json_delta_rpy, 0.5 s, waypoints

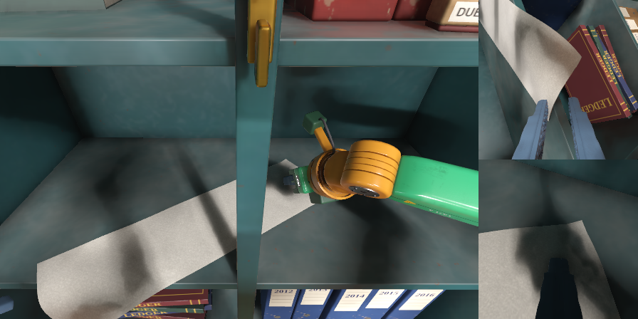R 502 -102 17, 69 19 -70, 28 -96 1, 0. L 246 291 26, 69 -39 -61, -54 29 -79, 24. Head 0 38. Camera 136 1 352, 79 0 -61, 0 -100 0

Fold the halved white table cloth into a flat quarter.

{"right": {"position": {"x": 0.4, "y": -0.4, "z": -2.8}, "rotation": {"roll": -0.1, "pitch": 0.4, "yaw": -0.1}}, "left": {"position": {"x": 26.6, "y": -20.8, "z": -11.1}, "rotation": {"roll": -0.1, "pitch": -0.4, "yaw": -2.6}, "grip": 0.87}}
